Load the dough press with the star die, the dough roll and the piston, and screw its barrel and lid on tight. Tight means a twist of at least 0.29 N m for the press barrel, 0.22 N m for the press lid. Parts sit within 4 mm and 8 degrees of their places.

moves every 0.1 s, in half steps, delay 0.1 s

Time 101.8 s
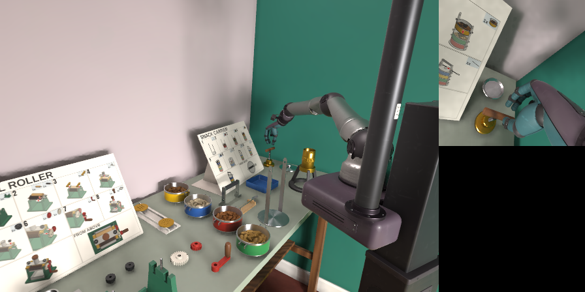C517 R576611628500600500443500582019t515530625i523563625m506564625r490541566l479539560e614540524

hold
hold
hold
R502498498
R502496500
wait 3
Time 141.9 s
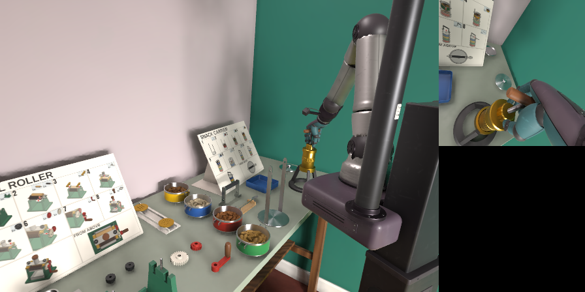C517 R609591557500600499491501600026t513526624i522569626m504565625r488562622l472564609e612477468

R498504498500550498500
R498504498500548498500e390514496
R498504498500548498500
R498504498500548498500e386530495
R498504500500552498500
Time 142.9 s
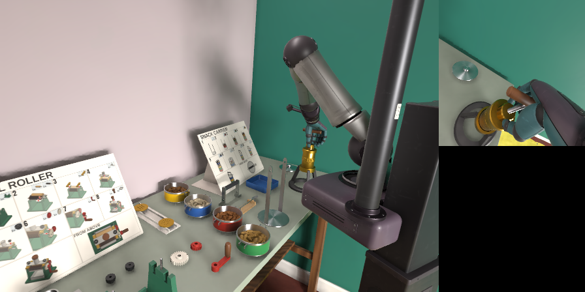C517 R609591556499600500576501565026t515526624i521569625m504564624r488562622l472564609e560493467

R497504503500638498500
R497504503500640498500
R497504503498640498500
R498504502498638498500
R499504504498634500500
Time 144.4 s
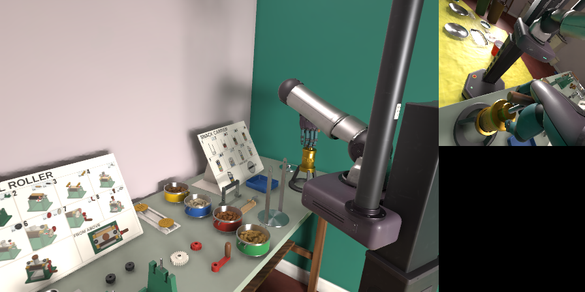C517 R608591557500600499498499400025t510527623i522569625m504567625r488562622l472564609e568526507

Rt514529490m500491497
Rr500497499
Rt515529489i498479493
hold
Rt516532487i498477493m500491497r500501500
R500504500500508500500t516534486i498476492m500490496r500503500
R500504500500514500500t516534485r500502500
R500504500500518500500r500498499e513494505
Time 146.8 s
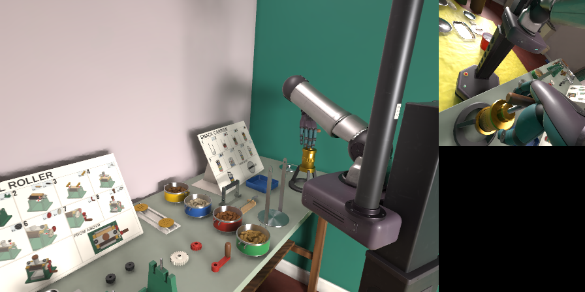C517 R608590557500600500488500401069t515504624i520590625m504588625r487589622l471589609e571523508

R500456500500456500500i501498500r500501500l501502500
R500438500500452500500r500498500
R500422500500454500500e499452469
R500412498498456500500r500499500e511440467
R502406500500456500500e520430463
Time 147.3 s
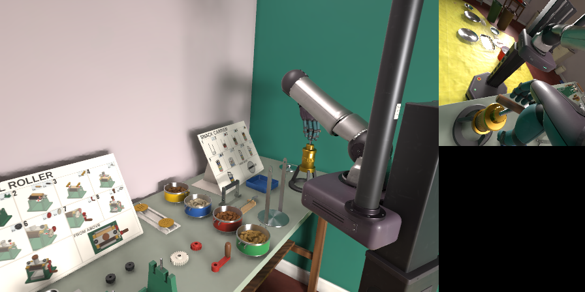C517 R608579557500600500517500401068t515505624i521588625m504588625r487589622l473589609e569518504

R503406493500450500500e516428453
R504414481500444500500e503428438
R503424460500438500500
R506440435500434498500
R507454421500436498500
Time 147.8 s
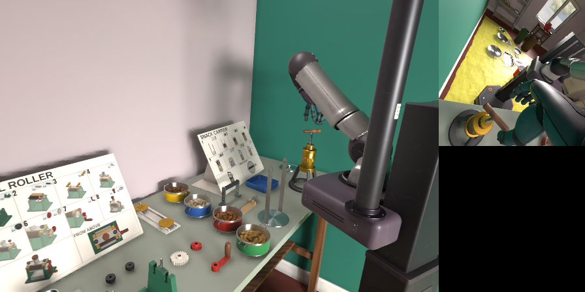C517 R608560554500600500553500415068t515505624i521588625m504588625r487589622l473589609e571503493

R506470417500444498500
R506480427500456500500
R506490445500470500500
R504496464500482500500
hold
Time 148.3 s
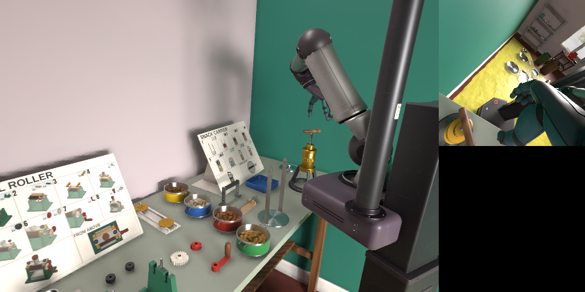C517 R609554539500600500580500440068t515505624i521588625m504588625r487589622l473589609e571487468

hold
hold
R502504498
hold
hold
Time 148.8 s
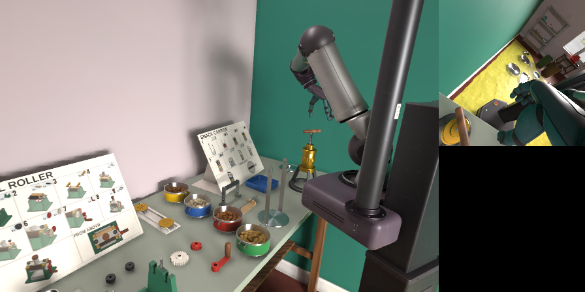C517 R609554538500600500581500441068t515505624i521588625m504588625r487589622l473589609e571486466

hold
hold
hold
hold
hold
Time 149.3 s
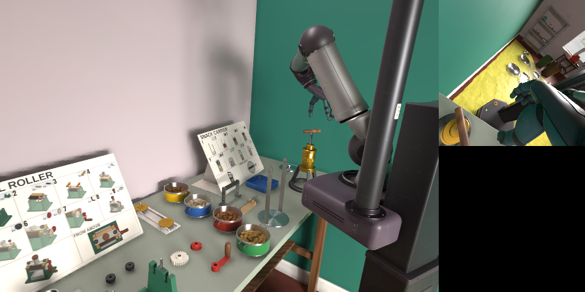C517 R609554538500600500580500441068t515505624i521588625m504588625r487589622l473589609e571486466

done
